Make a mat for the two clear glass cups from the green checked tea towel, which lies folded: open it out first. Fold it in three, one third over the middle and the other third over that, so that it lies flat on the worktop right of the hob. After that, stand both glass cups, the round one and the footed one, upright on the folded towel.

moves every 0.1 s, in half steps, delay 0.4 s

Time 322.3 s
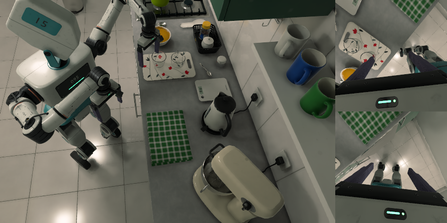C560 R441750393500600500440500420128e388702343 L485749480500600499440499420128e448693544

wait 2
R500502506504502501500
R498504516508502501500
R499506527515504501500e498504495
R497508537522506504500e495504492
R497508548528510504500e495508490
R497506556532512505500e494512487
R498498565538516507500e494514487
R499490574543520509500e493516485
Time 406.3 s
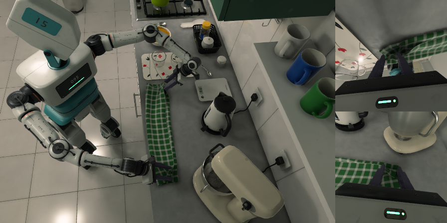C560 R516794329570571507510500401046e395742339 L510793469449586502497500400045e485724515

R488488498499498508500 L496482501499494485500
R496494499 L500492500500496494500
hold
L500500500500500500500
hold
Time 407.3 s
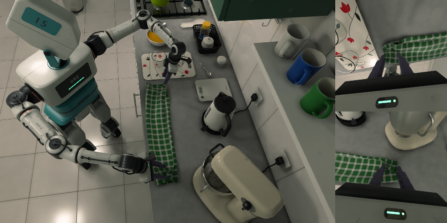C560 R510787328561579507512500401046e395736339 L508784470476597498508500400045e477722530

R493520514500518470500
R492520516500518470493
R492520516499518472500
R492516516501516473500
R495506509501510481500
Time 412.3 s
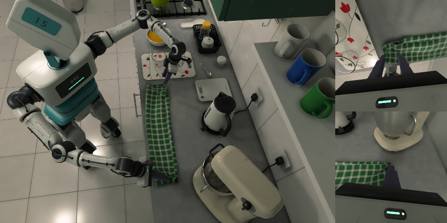C560 R512788321567575500499500400000e396750341 L508784470476597498508500400045e477721530

hold
R500502500501502498500 L497502501500500500493
R503508499499506491500 L486508497499502496500
R504514499498510482500 L472518494501504492487
R506522500496516471500e447562470 L455528490501504485500
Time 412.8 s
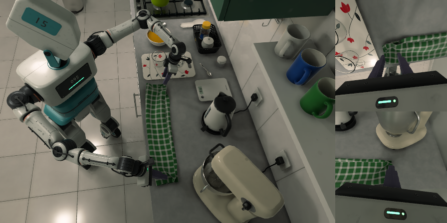C560 R511787321564577500500500400000e396749342 L508784470476597498508500400045e477721530

R509528499495522462500 L441538487501506481491
R508530503494524457500 L436542488501506479500
R508526503496522458500 L439542486501506479500
R509528503497518467500 L449540488499506485500
R513530500497514478500 L463538491499504491500
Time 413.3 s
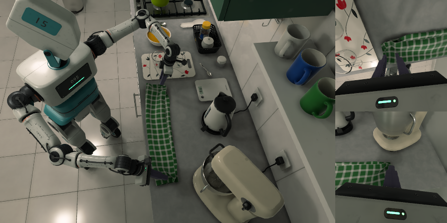C560 R512791321576565491490498401000e386762336 L501789468484599499505500400026e474725536

R519530501498506487500 L480534497499502496500
R522532499 L490530498
R525522501 L496524499
R530512500 L500516500
R532506501 L500512500
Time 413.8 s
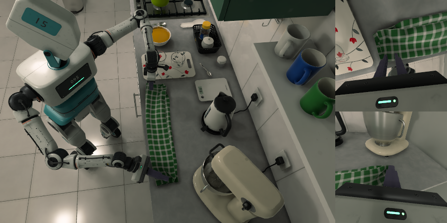C560 R515799322588540476473501404000e381778342 L487800465500600500500500400026e472728539

R533504502 L500512500
R533504502 L500512500
R532504501 L500512500
R529506502 L500510500
R525504501 L500508500
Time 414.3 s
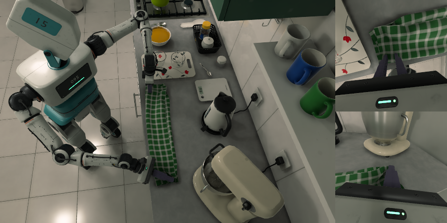C560 R523804322589539476473501404000e389775347 L486805465500600500500500400026e472729539

R515494499 L502498501
R505484498 L500484500500500500503
R501470498 L500468500
R496460499499500502500 L502456501500498500516
R486460497501496509500 L505456504
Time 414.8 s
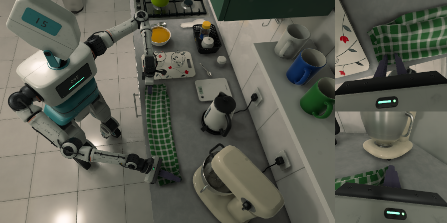C560 R531805322589539476473501404000e398769353 L486808465499600500500500400026e472730539

R476468496502492518500 L508458507501496503513
R467476498502486524500 L514462509501492504500
R460482500503482527500 L517464511500492506513
R458484500504482529500 L517466512500492506500
R457482501505482532500 L517464511500490506512
